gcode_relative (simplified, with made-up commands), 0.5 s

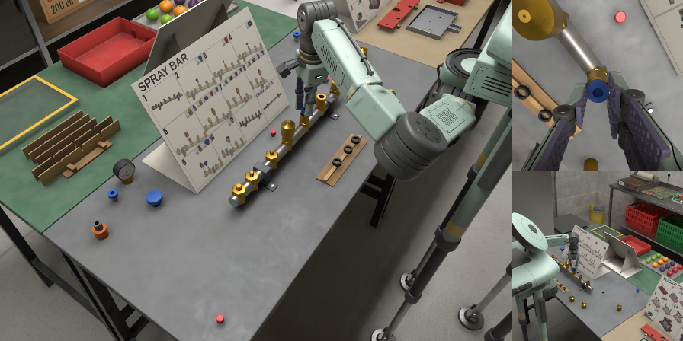R 554 147 111, 0 0 -100, 80 -61 0, 21. Base. Camera 177 935 830, 37 -55 -75, -83 -56 0

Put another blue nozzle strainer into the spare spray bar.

G91 G1 X0.2 Y0.3 Z-3.7 A0.0 B0.0 C0.0 S16.6
